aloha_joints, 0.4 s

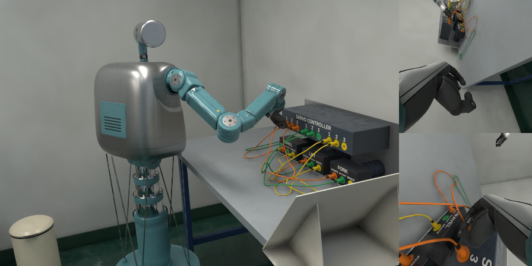R joints -12 53 39 108 78 -77 -77, 401 -520 163, 38 -34 -86, 50 86 -12, 0, tips 18 36 106, 19 54 108, 6 43 71. L joints 59 36 -43 91 74 -66 -64, 592 158 186, 50 0 -87, -1 100 0, 12, tips 18 -28 106, 17 -66 108, 7 -44 74. Torso joints 319. Base. Camera -1160 -1410 653, 72 65 -26, 65 -75 -7
[1.034, 0.622, -0.743, 1.581, 1.289, -1.160, -1.114, 0.13, 0.018, -0.028, 0.106, 0.017, -0.066, 0.108, 0.007, -0.044, 0.074, -0.205, 0.931, 0.680, 1.885, 1.363, -1.346, -1.341, 0.00, 0.018, 0.036, 0.106, 0.019, 0.054, 0.108, 0.006, 0.043, 0.071, 0.319, 0.000, 0.000, 0.000]

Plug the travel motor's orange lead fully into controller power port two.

[1.036, 0.618, -0.745, 1.575, 1.288, -1.160, -1.116, 0.13, 0.017, -0.028, 0.106, 0.018, -0.067, 0.108, 0.007, -0.044, 0.074, -0.166, 0.959, 0.637, 1.832, 1.371, -1.329, -1.355, 0.01, 0.018, 0.043, 0.103, 0.020, 0.046, 0.104, 0.006, 0.043, 0.067, 0.319, 0.000, 0.000, 0.000]
